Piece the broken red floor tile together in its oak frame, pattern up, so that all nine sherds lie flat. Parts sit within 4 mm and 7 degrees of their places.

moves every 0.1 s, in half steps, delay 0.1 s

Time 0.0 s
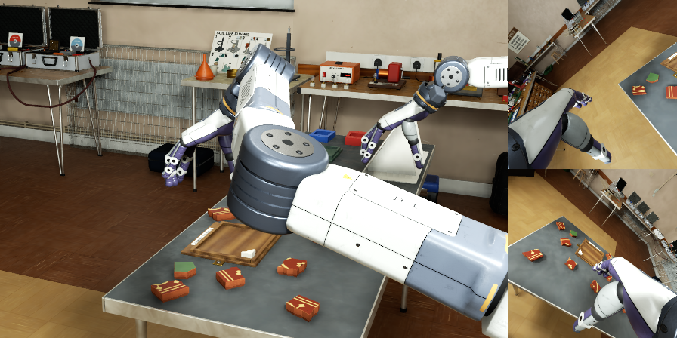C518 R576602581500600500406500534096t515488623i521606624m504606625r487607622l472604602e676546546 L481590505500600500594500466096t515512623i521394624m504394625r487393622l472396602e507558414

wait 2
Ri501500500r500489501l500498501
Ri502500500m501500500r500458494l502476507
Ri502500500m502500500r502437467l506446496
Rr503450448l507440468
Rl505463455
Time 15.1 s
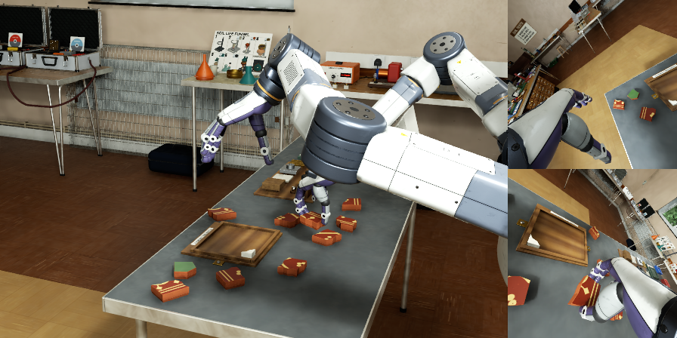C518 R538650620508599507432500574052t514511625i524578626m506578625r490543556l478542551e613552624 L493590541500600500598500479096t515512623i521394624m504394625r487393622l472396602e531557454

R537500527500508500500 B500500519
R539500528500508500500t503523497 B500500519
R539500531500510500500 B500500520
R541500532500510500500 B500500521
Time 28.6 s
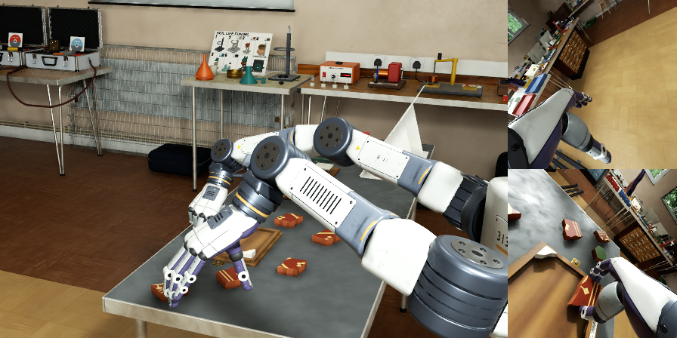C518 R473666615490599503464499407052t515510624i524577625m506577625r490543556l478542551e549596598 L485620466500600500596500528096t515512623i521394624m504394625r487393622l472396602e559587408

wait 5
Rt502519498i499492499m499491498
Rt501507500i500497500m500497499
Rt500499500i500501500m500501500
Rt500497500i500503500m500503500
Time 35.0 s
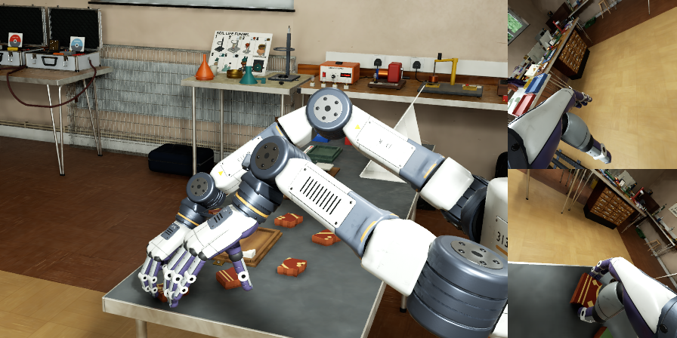C518 R455669559500600500418500443061t515507625i524582625m506583626r490540566l479539559e541576578 L485620466500600500596500528096t515512623i521394624m504394625r487393622l472396602e559587408

Rt500514499i500496500m500495499r500500498l500501498
Rt501524498i499492499m500492498r500500497l501500497
Rt501523498i499491499m500491498r500500497l501500497
Rt501524497i499488499m500488498r500500497l501501497
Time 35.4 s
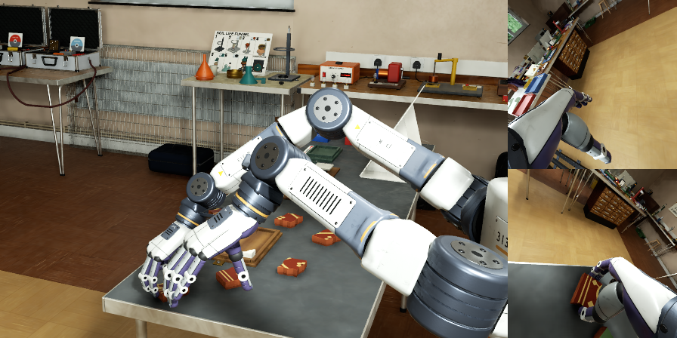C518 R455669559500600500418500443058t515509625i524582625m506582625r490540563l479539557e541576578 L485620466500600500596500528096t515512623i521394624m504394625r487393622l472396602e559587408

R500498500t501523497r500500497l500500497
R500488500r500500497l500500498
R502474501r500500497l500500498
R503450502500502500500
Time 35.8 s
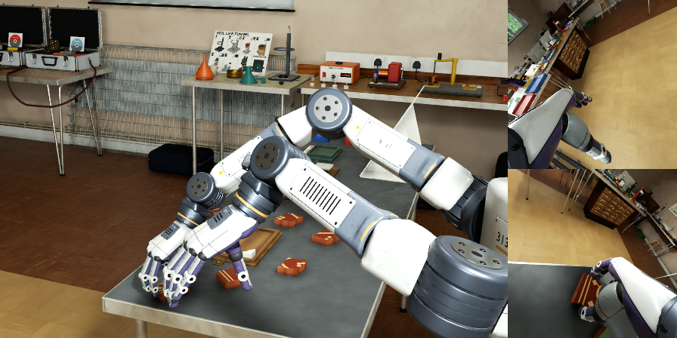C518 R455668559500600500418500443057t515509625i524581625m507582625r490540560l479539554e542574578 L485620466500600500596500528096t515512623i521394624m504394625r487393622l472396602e559587408

R504436508499508502500
R508440520498518506500t502523497r500501498l500501498
R514460532496528509500
R515474541493534513500
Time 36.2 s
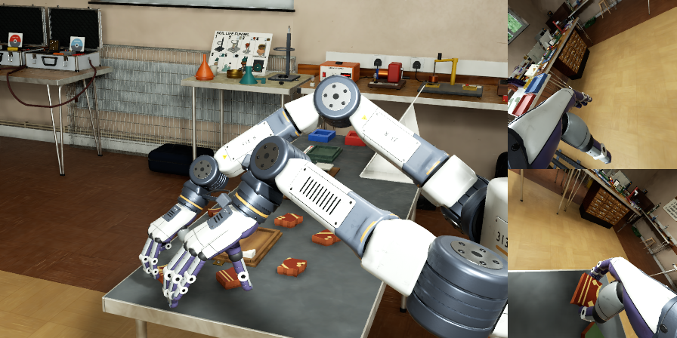C518 R456657562497600499414497450057t515509625i524581626m507582625r491541557l479540552e548566579 L485620466500600500596500528096t515512623i521394624m504394625r487393622l472396602e559587408

R516480543492534514500r499501499l500501499
R517484542493534517500
R518488540493534520500
R519490538496534519500r500502499
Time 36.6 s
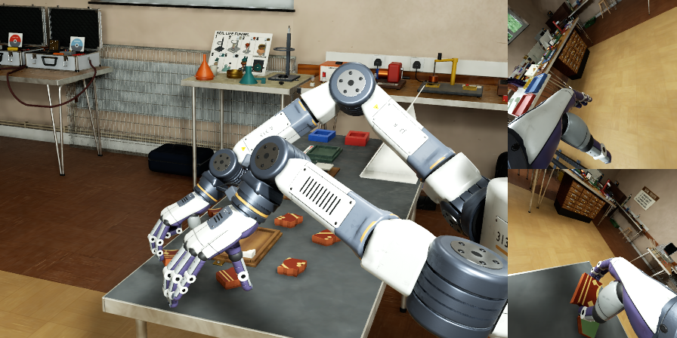C518 R459653570486599496405485472057t516509625i524581626m507582625r490541556l478541551e557563586 L485620466500600500596500528096t515512623i521394624m504394625r487393622l472396602e559587408

R518490540498536520500
R516490536499534519500
R516492536500534517500
R515494538501534513500e517492507
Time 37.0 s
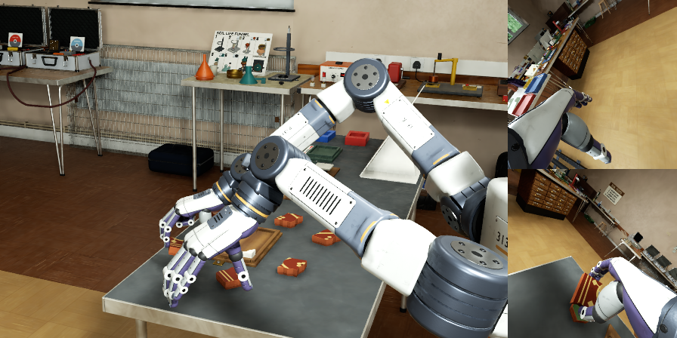C518 R462651578471596499404471496057t516509625i524581626m507582625r490543556l478541551e564563593 L485620466500600500596500528096t515512623i521394624m504394625r487393622l472396602e559587408

R515496538501534508500
R513498537502534504500
R513500537500536500500
R513502537498536496500
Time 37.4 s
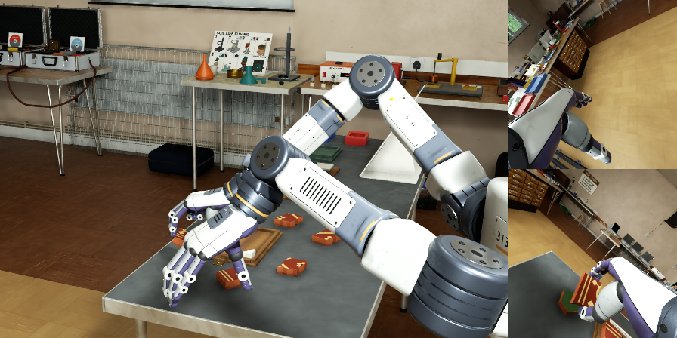C518 R465650586467594507408466519057t516509625i524581626m507582625r490543556l478541551e565559590 L485620466500600500596500528096t515512623i521394624m504394625r487393622l472396602e559587408

R512502538499536492500e484478464
R512504538497534488500
R511506540493534485500e475480452
R511508540492534484500e471484452
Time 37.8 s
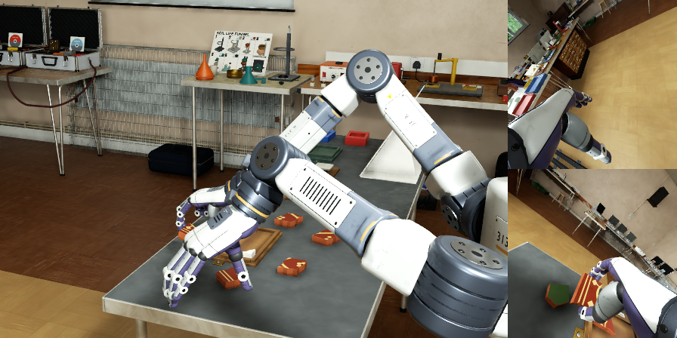C518 R468651594475596512414472542057t516509625i524581626m507582625r490543556l478541551e561555582 L485620466500600500596500528096t515512623i521394624m504394625r487393622l472396602e559587408

R509508539490534483500e472492460
R508508540490534483500e479502478
R510508541487536483500e492516511
R512510541486536485500e503528537
